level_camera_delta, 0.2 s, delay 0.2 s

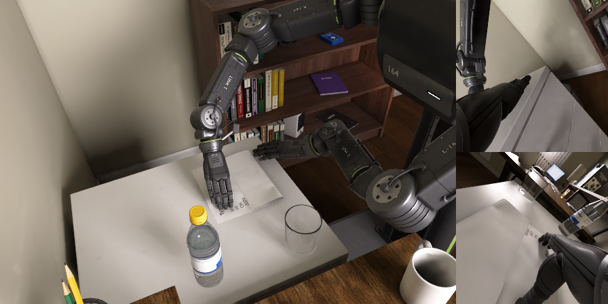R -62 722 681, 0 100 0, 22 0 -97, 81, tips 13 -31 90, 18 110 89, 3 111 91, -11 111 87, -26 105 69. L 109 738 790, -27 96 10, 90 29 -32, 24, tips 47 -87 62, 22 -121 81, 4 -128 87, -15 -122 82, -34 -103 71. Camera 1419, -5 65 76, 100 7 0

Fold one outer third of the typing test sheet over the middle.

R502506500501495500500t499501500i500500500m500495504r500500501l501500501 L527486493497500493499t500500500i500500500m500500499r500500500l500500500
